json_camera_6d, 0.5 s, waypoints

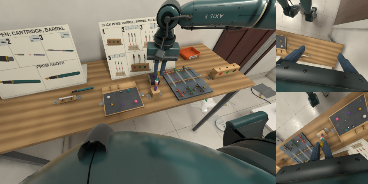R 88 -85 477, 0 63 77, -100 -4 4, 14. L -428 49 206, 0 63 77, -96 21 -18, 110. Base. Head -16 51. Camera 478, 0 -63 -77
{"right": {"position": [0.088, -0.085, 0.477], "rotation": [-0.054, 0.773, -0.632, -0.999, -0.040, 0.037], "gripper": 0.014}, "left": {"position": [-0.428, 0.049, 0.206], "rotation": [0.278, 0.743, -0.609, -0.961, 0.215, -0.176], "gripper": 0.110}, "base": [0.000, 0.000, 0.000], "head": [-0.281, 0.884]}

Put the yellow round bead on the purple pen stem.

{"right": {"position": [0.088, -0.081, 0.482], "rotation": [-0.054, 0.773, -0.632, -0.999, -0.039, 0.037], "gripper": 0.000}, "left": {"position": [-0.428, 0.049, 0.206], "rotation": [0.278, 0.743, -0.609, -0.961, 0.215, -0.176], "gripper": 0.110}, "base": [0.000, 0.000, 0.000], "head": [-0.281, 0.884]}
